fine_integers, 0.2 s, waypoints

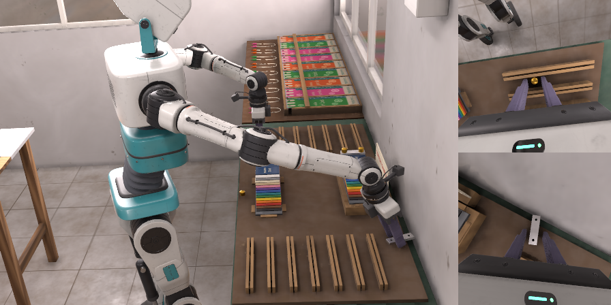R 611 -550 28, 38 0 -92, 0 -100 0, 44. L 459 163 28, 0 0 -100, 34 94 0, 36. Base. Camera -174 -1738 1039, 23 86 -46, 95 -29 -7
61083,-54988,2767,-30808,-62,-6096,4383,45911,16275,2789,-5396,-30935,-69,3613,0,0,0

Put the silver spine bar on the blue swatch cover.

61068,-54976,2799,-30859,-44,-5905,381,45949,16287,2910,-5388,-30937,-70,13,-1,-2,5
